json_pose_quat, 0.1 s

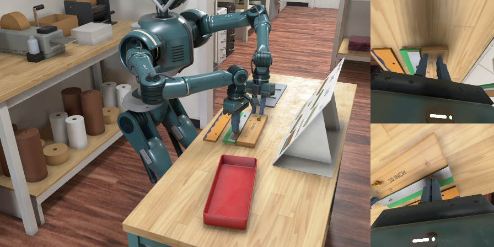R 466 -219 47, 0 0 -100, -10 -100 0, 2. L 481 -32 39, 3 -21 -98, 99 -10 5, 23. Base. Camera 991 -1451 760, -46 76 -46, 86 50 -3
{"right": {"position": [0.466, -0.219, 0.047], "rotation": [0.001, -0.999, 0.050, -0.002], "gripper": 0.002}, "left": {"position": [0.481, -0.032, 0.039], "rotation": [0.089, 0.739, 0.666, -0.057], "gripper": 0.023}, "base": [0.000, 0.000, 0.000]}

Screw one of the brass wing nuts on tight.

{"right": {"position": [0.467, -0.219, 0.045], "rotation": [0.001, -0.989, 0.145, -0.002], "gripper": 0.000}, "left": {"position": [0.481, -0.032, 0.034], "rotation": [0.087, 0.739, 0.665, -0.057]}}
